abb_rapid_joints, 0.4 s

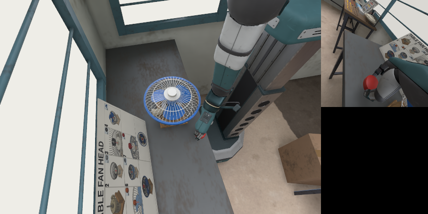R joints -43 86 114 -57 0, 318 266 77, 0 0 -100, 73 69 0, 25, tips 16 18 124, 16 73 125, 7 43 67. Torso joints 980. Camera 520 509 779, -6 -50 -86, -98 17 -3
MoveAbsJ [-43.4,85.8,114.0,-56.9,0.1], vmax, fine, tool0;
g_MoveTo 24.9;
Set_thumb [15.6,18.5,124.2];
Set_index [16.4,73.5,125.4];
Set_middle [6.5,43.3,67.4];
Set_torso [980.2];

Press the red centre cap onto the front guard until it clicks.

MoveAbsJ [-40.0,69.2,129.5,-55.6,-0.2], vmax, fine, tool0;
g_MoveTo 10.3;
Set_thumb [17.4,44.3,117.4];
Set_index [18.4,47.3,117.1];
Set_middle [6.5,43.3,64.4];
